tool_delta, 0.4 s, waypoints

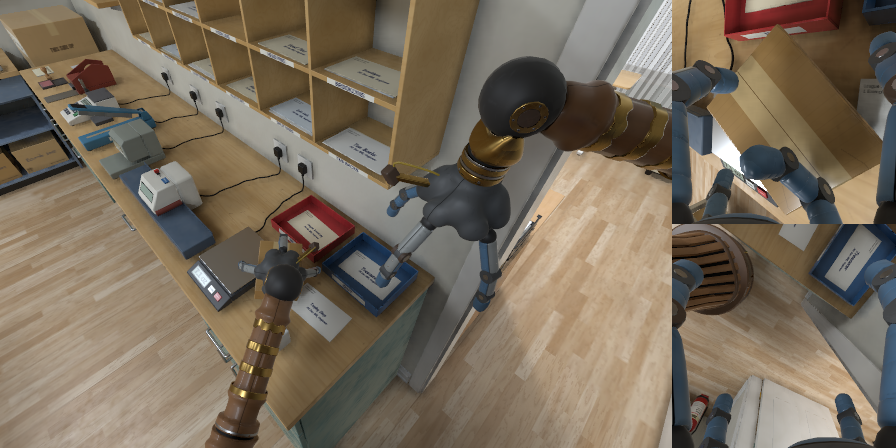R 167 440 357, -10 99 7, 84 5 54, 195, tips 0 -110 179, 109 0 179, 0 109 179, -109 0 179. L -168 785 578, -20 71 67, 97 22 6, 195, tips 0 114 178, 72 0 179, 0 -107 179, 25 0 114. Camera 896, 0 72 69, 100 0 0

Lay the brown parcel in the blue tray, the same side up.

R500499500500499500500i500500500 L495501512500500500499t500501500i500500500m500500500r500500500
